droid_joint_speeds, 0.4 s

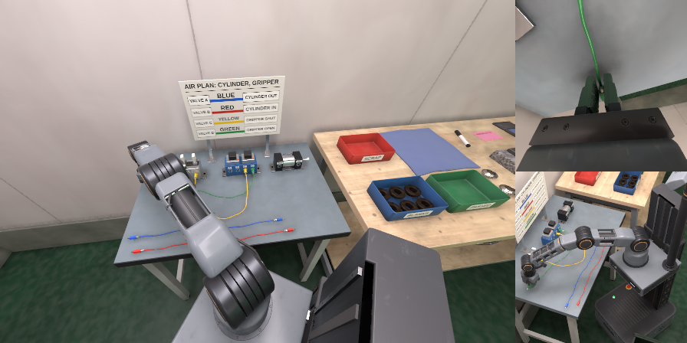R joints 24 67 50 3 60 -43, 638 -248 41, 7 2 -100, -29 96 0, 13. Torso joints 512. Base. Head -65 46. Camera -26 93 722, 29 -63 -72, -91 -42 0

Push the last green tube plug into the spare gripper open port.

[0.04, -0.30, 0.41, -0.04, -0.14, 0.62, 1.00, 0.000, 0.000, 0.000, 0.000, 0.00, 0.00]
